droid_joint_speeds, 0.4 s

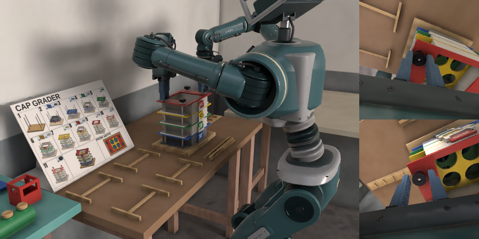R joints 126 45 -117 118 -68 79 74, 386 -179 218, 0 0 -100, 17 99 0, 34. L joints 106 13 -97 84 -74 88 -103, 467 6 217, 0 0 -100, 13 -99 0, 24. Torso joints 334. Base. Camera -259 1159 584, 47 -82 -32, -87 -49 0

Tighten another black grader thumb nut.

[-0.18, 0.07, 0.22, 0.01, -0.10, 0.13, -2.03, 0.69, -0.13, 0.01, 0.16, 0.00, -0.13, 0.11, -1.95, 0.64, 0.000, 0.000, 0.000, 0.000]
